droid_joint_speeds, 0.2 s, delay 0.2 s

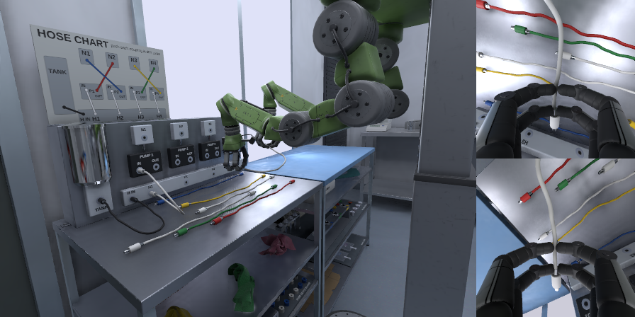R joints -13 -15 78 58 112 155 68, 498 -104 1005, 10 0 -100, 53 85 6, 1, tips 19 -9 131, 18 8 131, -18 9 131, -18 -9 131. L joints -6 -16 75 53 63 -138 -15, 502 109 948, 4 -17 -98, -22 96 -18, 1, tips 18 10 130, 18 -7 130, -18 -9 130, -18 9 130. Torso joints 749. Base. Camera -96 816 1163, 63 -75 -18, -77 -64 -5

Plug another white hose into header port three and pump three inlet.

[0.10, 0.71, -0.20, -0.75, -0.01, 0.05, -0.34, 1.00, 0.000, 0.000, 0.000, 0.000, 0.000, 0.000, 0.000, 0.000, 0.000, 0.000, 0.000, 0.000, 0.13, 1.05, -0.96, -0.55, -0.06, 0.57, -0.74, 1.00, 0.000, 0.000, 0.000, 0.000, 0.000, 0.000, 0.000, 0.000, 0.000, 0.000, 0.000, 0.000, 0.000, 0.000, 0.000, 0.00]
